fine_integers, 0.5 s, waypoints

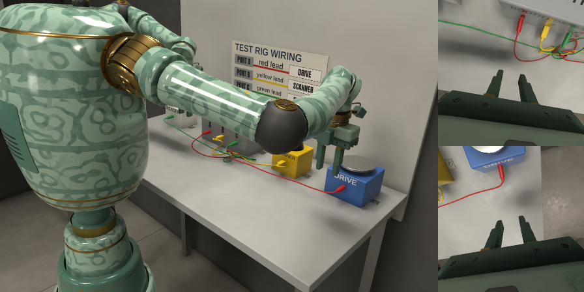R 411 -491 152, 0 0 -100, 1 -100 0, 34. L 409 71 153, 0 0 -100, 0 -100 0, 34. Base. Camera -356 -888 584, 63 65 -42, 72 -69 1
41137,-49099,15196,-31407,-89,-12,3356,40909,7066,15333,-31391,-27,-61,3358,0,0,0

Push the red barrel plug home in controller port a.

done
